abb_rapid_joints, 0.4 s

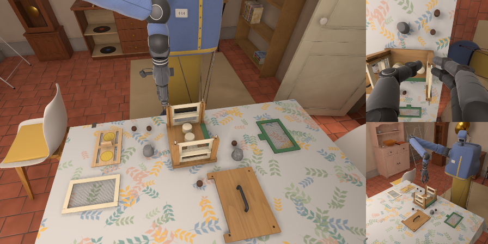R joints 119 42 -118 129 -72 11 -7, 618 -206 226, 0 -1 -100, -100 0 0, 22, tips 0 -23 177, 15 22 178, -15 21 178. Torso joints 669. Base. Camera 1288 -224 785, -67 11 -73, 16 99 0
MoveAbsJ [119.3,42.4,-117.7,128.7,-71.9,11.0,-7.3], vmax, fine, tool0;
g_MoveTo 21.6;
Set_thumb [0.0,-22.7,176.7];
Set_index [15.2,21.6,177.7];
Set_middle [-15.2,21.2,177.8];
Set_torso [668.9];
Set_base [0.0,0.0,0.0];

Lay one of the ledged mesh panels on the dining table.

MoveAbsJ [117.8,33.2,-113.2,129.1,-70.3,12.6,3.2], vmax, fine, tool0;
g_MoveTo 22.1;
Set_thumb [0.0,-23.5,176.5];
Set_index [15.2,21.9,177.8];
Set_middle [-15.2,21.6,177.9];
